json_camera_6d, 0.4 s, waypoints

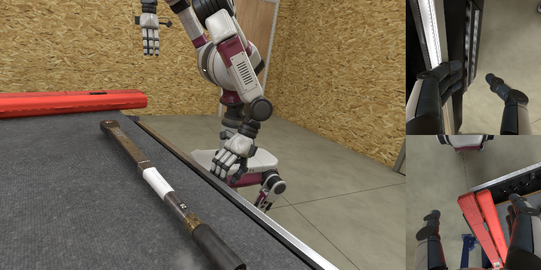R -233 -365 996, -8 94 34, 31 35 -88, 126, tips 0 -75 145, 23 74 147, 0 74 147, -23 74 147. L 75 136 712, -38 92 11, 73 22 64, 46, tips 0 33 145, 23 -31 147, 0 -31 147, -23 -31 146. Camera 447, 8 -94 -34
{"right": {"position": [-0.233, -0.365, 0.996], "rotation": [0.946, -0.040, 0.321, 0.314, 0.350, -0.882], "gripper": 0.126, "thumb": [0.000, -0.075, 0.145], "index": [0.023, 0.074, 0.147], "middle": [0.000, 0.074, 0.147], "ring": [-0.023, 0.074, 0.147]}, "left": {"position": [0.075, 0.136, 0.712], "rotation": [-0.566, -0.329, 0.756, 0.732, 0.223, 0.644], "gripper": 0.046, "thumb": [0.000, 0.033, 0.145], "index": [0.023, -0.031, 0.147], "middle": [0.000, -0.031, 0.147], "ring": [-0.023, -0.031, 0.146]}}

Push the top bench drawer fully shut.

{"right": {"position": [-0.233, -0.364, 0.996], "rotation": [0.946, -0.041, 0.321, 0.314, 0.350, -0.882], "gripper": 0.126, "thumb": [0.000, -0.075, 0.145], "index": [0.023, 0.074, 0.147], "middle": [0.000, 0.074, 0.147], "ring": [-0.023, 0.074, 0.147]}, "left": {"position": [0.064, 0.138, 0.705], "rotation": [-0.564, -0.329, 0.758, 0.733, 0.223, 0.642], "gripper": 0.048, "thumb": [0.000, 0.033, 0.145], "index": [0.023, -0.032, 0.147], "middle": [0.000, -0.032, 0.147], "ring": [-0.023, -0.033, 0.147]}}
